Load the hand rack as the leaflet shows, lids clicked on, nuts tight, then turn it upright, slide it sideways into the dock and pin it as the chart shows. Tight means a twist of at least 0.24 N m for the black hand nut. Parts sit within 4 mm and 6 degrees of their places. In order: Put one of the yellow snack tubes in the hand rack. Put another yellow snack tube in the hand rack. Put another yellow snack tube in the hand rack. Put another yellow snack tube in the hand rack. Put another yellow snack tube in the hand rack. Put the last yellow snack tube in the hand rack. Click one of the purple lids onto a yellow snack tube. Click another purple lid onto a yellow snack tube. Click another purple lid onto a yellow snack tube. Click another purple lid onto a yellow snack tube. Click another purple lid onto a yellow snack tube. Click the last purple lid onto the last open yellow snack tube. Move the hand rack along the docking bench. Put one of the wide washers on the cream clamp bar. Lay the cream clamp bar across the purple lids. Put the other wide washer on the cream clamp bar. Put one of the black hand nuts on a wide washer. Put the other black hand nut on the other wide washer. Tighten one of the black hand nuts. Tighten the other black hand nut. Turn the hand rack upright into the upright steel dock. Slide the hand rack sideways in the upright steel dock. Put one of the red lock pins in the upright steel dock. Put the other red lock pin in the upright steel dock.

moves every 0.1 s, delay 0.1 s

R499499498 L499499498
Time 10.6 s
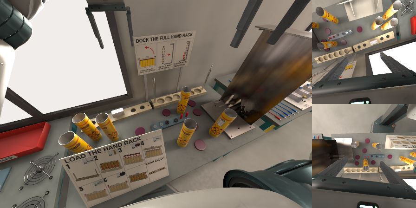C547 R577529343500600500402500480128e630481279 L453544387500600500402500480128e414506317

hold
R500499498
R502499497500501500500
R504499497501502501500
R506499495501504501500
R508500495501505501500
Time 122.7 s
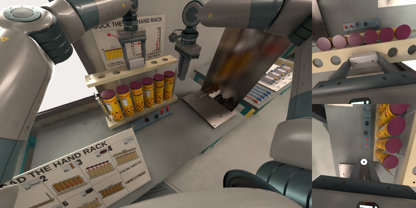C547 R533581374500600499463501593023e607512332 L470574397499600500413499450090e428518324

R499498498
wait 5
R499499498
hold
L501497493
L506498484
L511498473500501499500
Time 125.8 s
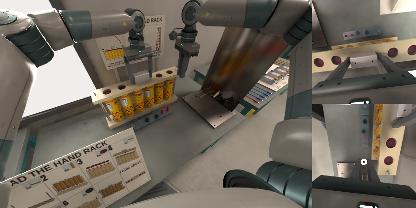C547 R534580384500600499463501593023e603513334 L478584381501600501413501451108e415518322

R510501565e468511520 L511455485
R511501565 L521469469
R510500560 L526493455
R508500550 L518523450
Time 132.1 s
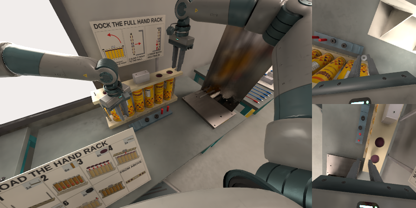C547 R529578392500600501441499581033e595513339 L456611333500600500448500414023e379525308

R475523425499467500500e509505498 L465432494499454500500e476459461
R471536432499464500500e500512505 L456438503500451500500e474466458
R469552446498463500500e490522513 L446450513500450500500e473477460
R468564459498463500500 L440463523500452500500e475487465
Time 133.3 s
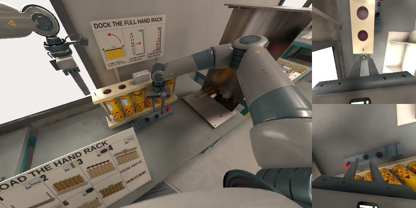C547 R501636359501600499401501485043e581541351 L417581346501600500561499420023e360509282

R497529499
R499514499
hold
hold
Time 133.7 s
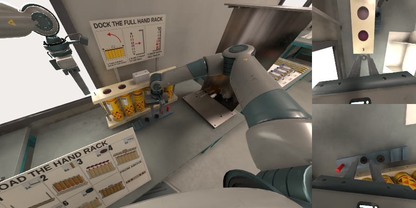C547 R500644359500600500402500483043e579546351 L417581346500600500561500420023e360509282

hold
hold
R501499499
L502499499
R502499499
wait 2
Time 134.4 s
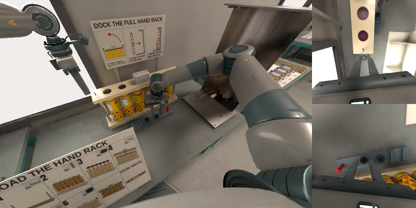C547 R500644359500600500401500483043e580546351 L417581346500600500560500420023e361509283

hold
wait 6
R500505500 L506500503
R500510500499501500500 L512502507
R501515500 L516503510
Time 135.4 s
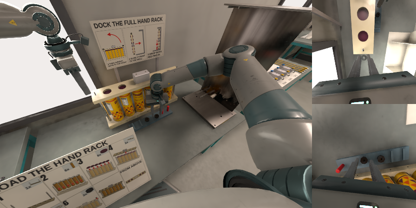C547 R500645360500600500401500483043e580546351 L418581347500600500560500420023e361509283

R501514500 L516503510
R501510499 L512505507
R500504498500500500472 L507508502e506501509
L502511499
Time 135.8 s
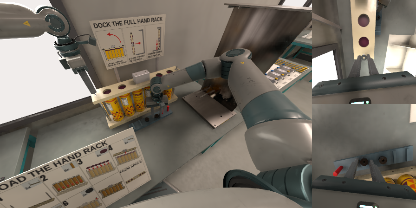C547 R500649360500600499401500484043e579550351 L422583350500600499560499420023e364509287

R500499499 L501512499
L500513499
L500512499
L501508499
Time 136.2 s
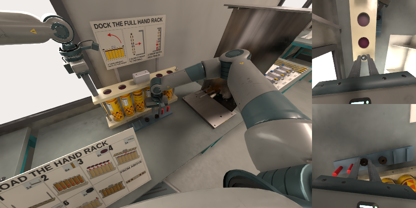C547 R500650360500600499401500484028e579550352 L422588350500600500560500420023e364511288

hold
hold
hold
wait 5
R501485499 L500499499500500501515
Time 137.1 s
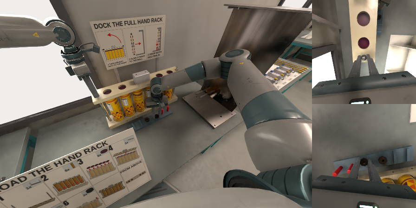C547 R500650360500600499401500484028e579550352 L423589350500600500560500420023e364511289

R502469499 L500497499500500501510
R508448501501503500500 L501485499
R516436502500506500500e520461492 L505472497500501500500
R523426503500509500500e527456488 L523467492500508500500
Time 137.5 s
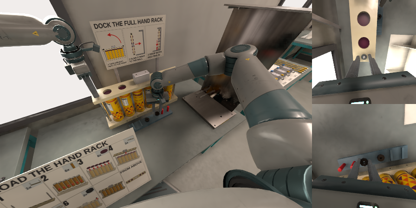C547 R502640360500600500401500485028e581546351 L423587350500600500560500420033e365511288

R527422503500511500500e529456485 L544472485500517500500
R529421503500511500500e530457482 L565483480500525500500
R531421506499511499500e529460481 L576493477500529500500
R532423513499512499500e526462480 L580501477500531500500
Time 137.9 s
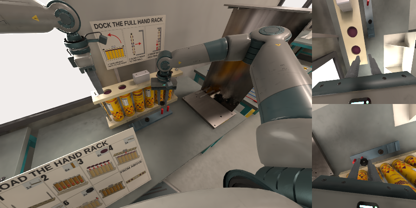C547 R510615361500600500400500497028e591531346 L436579346500600500545500410033e370505291

R532425521499513499500 L580509479500533499510
R532433534500514499500 L575523484499536499500e548508540
R531441545500514500500 L569537491499538499500
R529455559500514500500 L558553500500540499500
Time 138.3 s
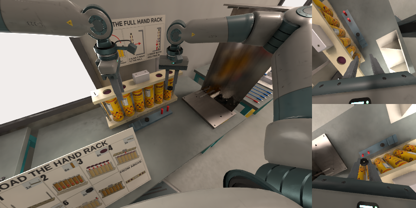C547 R521589371500600499401500513028e600518339 L464584340499600500502500400043e388505306

R528468568500514499500 L547565508500539499500
R525481576501513499500e478500510 L534572515500537499500e530552536
R522490579501512499500e469504514 L524576519500535499500e526555531
R520496579502512499500e461508518 L518578521500533499500e522556526
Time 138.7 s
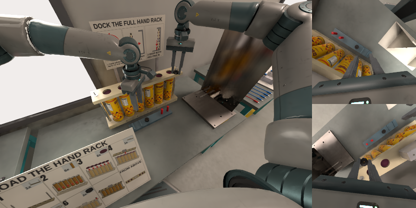C547 R530580395499600498404500528028e595517340 L478607343499600499460499408043e400520318

R519498576502511499500e453512521 L515578522501531499500
R516500565502509499500e453512519 L513576520501529499500
R512500551502507499500 L510572518501526499500
R507501530 L506561512501518499500
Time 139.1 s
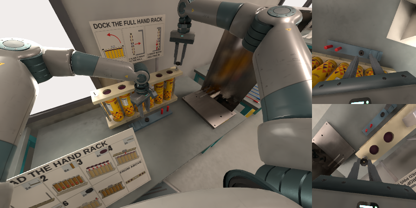C547 R536580415499600498407500538028e585520344 L483629349500600499434499425043e405533323

R503500514 L502548507
L500529503
hold
L500504500501500500500
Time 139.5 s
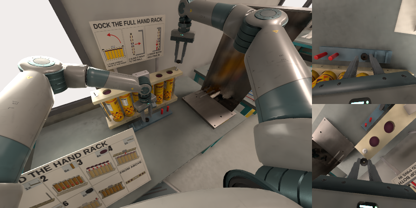C547 R537580421500600499408500540028e579521346 L484644352500600499426499433043e409546326

hold
L499500499
hold
hold
hold
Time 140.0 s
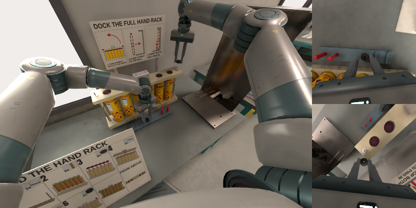C547 R537581421500600499408500540028e579521347 L484645352500600500426500433043e409547326

R497498497 L498498499
L497498499
hold
R498498498
hold
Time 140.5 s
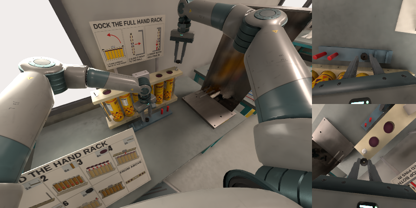C547 R537580421500600500408500540028e578521347 L484645352500600500426500433043e409547326

hold
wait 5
R496500489 L499505499
R494501481 L499511499
R492502475 L499515499
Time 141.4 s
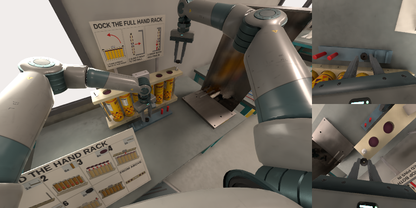C547 R536580421500600499408500540028e579521347 L484645352500600500426500433043e409547326

R493503475 L499514498
R494506481 L499509499
R496511489 L499505499500500500472
R497514495
